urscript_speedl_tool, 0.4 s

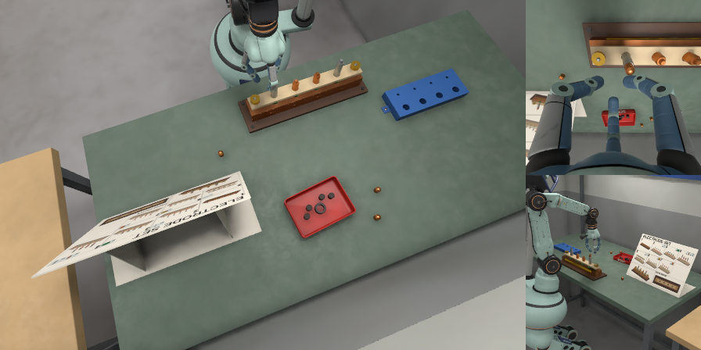R -4 582 454, 3 100 -9, 99 -4 -16, 33, tips 0 -24 147, 21 12 147, -21 12 146. Base. Camera 760, -2 95 30, 100 2 0

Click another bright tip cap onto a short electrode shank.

speedl(in_tool([-0.171, -0.123, 0.092, 0.02, 0.08, 0.00]), a=5)
rq_move(196)
set_thumb([0.000, 0.000, 0.000])
set_index([0.000, 0.000, 0.000])
set_middle([0.000, 0.000, 0.000])
set_base([0.000, 0.000, 0.000])
